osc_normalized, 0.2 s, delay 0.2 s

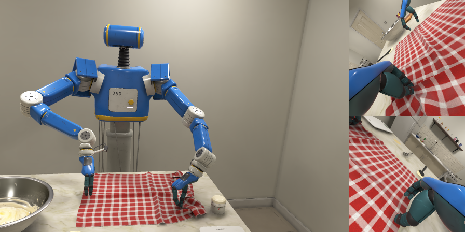R 570 -159 40, -1 1 -100, 100 1 -1, 54, tips 15 12 124, 21 81 125, 4 82 126. L 688 214 20, 6 0 -100, -29 96 -2, 0, tips 15 -40 125, 22 -51 126, 4 -46 125. Base. Camera 1777 -112 672, -94 24 -23, 22 97 8

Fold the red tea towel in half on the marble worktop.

[0.001, 0.004, -0.002, 0.000, 0.000, 0.000, -0.14, 0.000, 0.000, 0.000, 0.000, 0.000, 0.000, 0.000, 0.000, 0.000, 0.000, 0.000, 0.000, 0.000, 0.000, 0.000, 1.00, 0.000, 0.000, 0.000, 0.000, 0.000, 0.000, 0.000, 0.000, 0.000, 0.000, 0.000, 0.000]
